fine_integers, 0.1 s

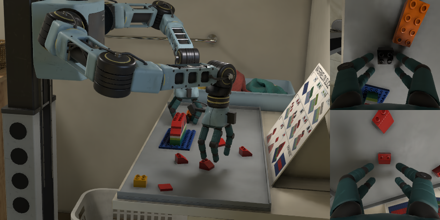R 512 -235 59, 0 0 -100, 42 91 0, 45, tips 19 -31 131, 19 31 131, -19 31 131, -19 -31 131. L 386 195 25, -1 0 -100, 95 31 -1, 47, tips 19 31 131, 19 -32 131, -19 -31 131, -19 31 131. Base. Camera 552 -1675 559, -12 96 -26, 99 13 3
51151,-23481,5850,6789,30672,-31,4549,1875,-3103,13105,1857,3066,13133,-1857,3128,13123,-1857,-3068,13122,38633,19499,2525,-18467,-25349,45,4693,1854,3138,13130,1857,-3175,13092,-1857,-3145,13139,-1857,3123,13098,0,0,0

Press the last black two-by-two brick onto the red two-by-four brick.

51137,-23461,5860,6790,30674,-20,4577,1882,-3077,13137,1857,3103,13138,-1857,3117,13157,-1857,-3099,13126,38623,19495,2179,-18483,-25358,35,4673,1854,3105,13136,1857,-3143,13088,-1857,-3135,13145,-1857,3169,13090,-11,0,0
